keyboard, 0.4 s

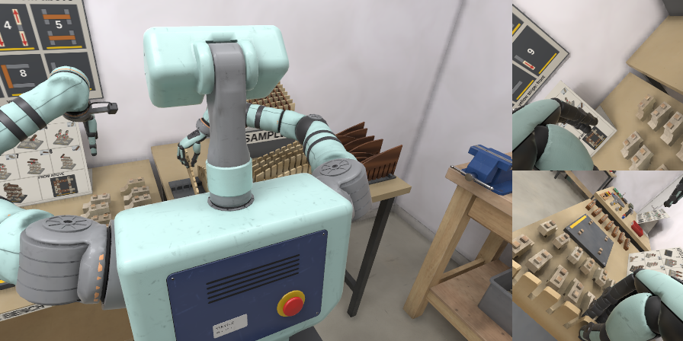R -189 525 887, -4 100 0, -96 -4 -28, 2, tips 13 33 105, 18 47 106, 3 47 106. L -408 396 753, 0 100 0, 40 0 -92, 81, tips 13 10 103, 18 -89 104, 3 -89 105. Base. Camera 658, 2 52 85, 100 -4 0

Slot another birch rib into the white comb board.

R> d18 r32 s1 e4 x1
